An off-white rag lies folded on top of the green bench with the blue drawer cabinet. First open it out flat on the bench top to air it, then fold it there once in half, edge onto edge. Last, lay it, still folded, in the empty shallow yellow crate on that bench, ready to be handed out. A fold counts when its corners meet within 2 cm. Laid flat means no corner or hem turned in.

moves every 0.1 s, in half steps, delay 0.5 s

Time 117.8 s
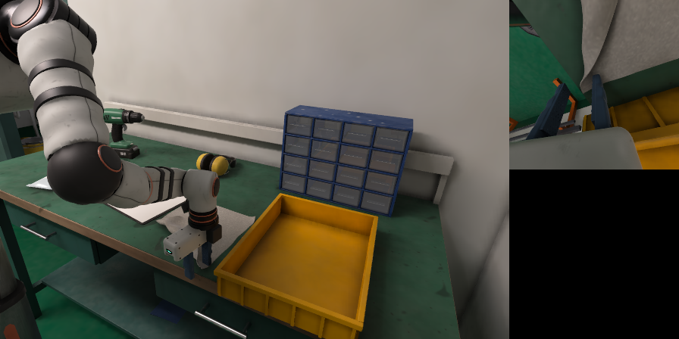C523 R474628392500600501557499582046e445542338

hold
hold
R499500502500500500488
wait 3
R499500502498500499488
hold
hold
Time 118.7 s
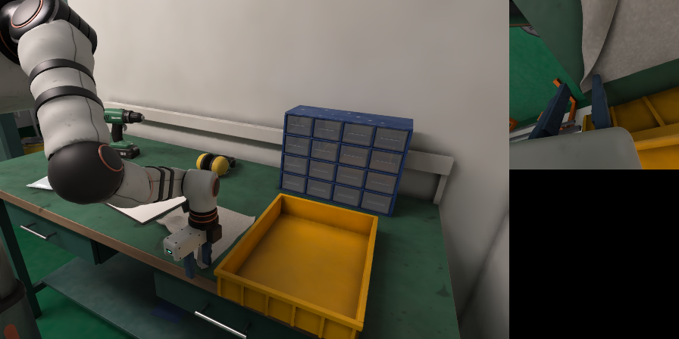C523 R474628392500600501557499582034e445542338

hold
R499502502500500500488
hold
hold
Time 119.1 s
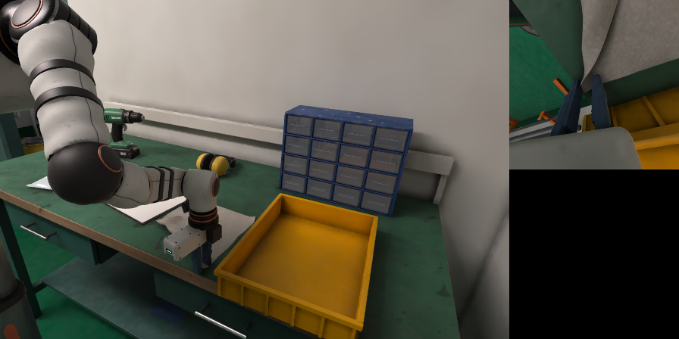C523 R474628392500600500557500582022e445543338

hold
R499500502499500502490
hold
R499502502500500500500
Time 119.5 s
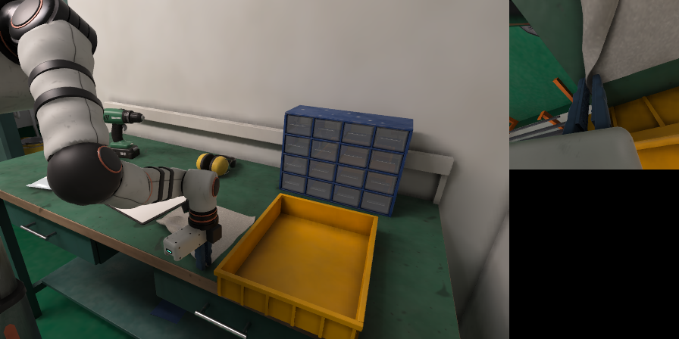C523 R474628392500600500557500582010e445543338

R499500502
hold
hold
R503484507
